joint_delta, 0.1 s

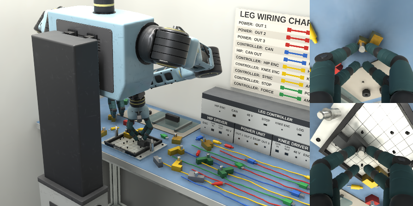R joints 70 -4 -115 92 -118 69 150, 303 86 44, 10 0 -100, -71 70 -7, 16, tips 19 -17 131, 19 15 131, -19 11 130, -19 -11 130. L joints 71 65 -110 101 -108 51 102, 414 318 36, 6 -4 -100, 53 85 0, 10, tips 19 14 131, 19 -12 131, -19 -10 131, -19 10 131. Torso joints 852. Base. Camera -854 -944 787, 72 59 -37, 64 -77 1

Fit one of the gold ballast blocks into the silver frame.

R510504508514507510500504t500498500i500503500m500506501r500494501 L500500500500500499500499t500500500i500501500m500503500r500497500 B500500500
